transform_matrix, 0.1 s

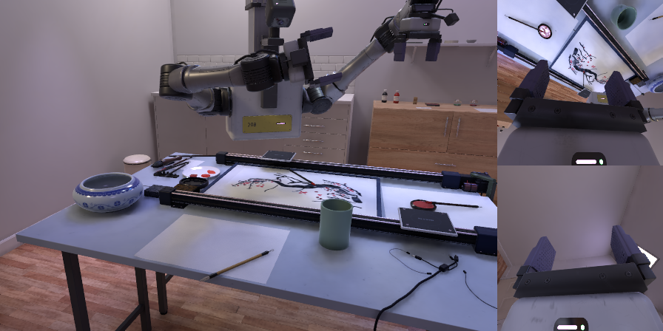R 689 -5 1326, 27 94 23, -36 -12 92, 94. L 529 326 1320, 0 0 -100, 0 -100 0, 94. Base. Camera 1481 -357 1333, -93 19 -31, 20 98 0
right matrix: -0.893 -0.360 0.269 0.689 0.332 -0.125 0.935 -0.005 -0.304 0.924 0.231 1.326; gripper: 0.094
left matrix: 1.000 0.001 0.000 0.529 0.001 -1.000 0.000 0.326 0.000 0.000 -1.000 1.320; gripper: 0.094
base: 0.000 0.000 0.000

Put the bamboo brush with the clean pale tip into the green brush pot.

right matrix: -0.881 0.114 0.458 0.724 0.384 -0.394 0.835 -0.031 0.276 0.912 0.303 1.316
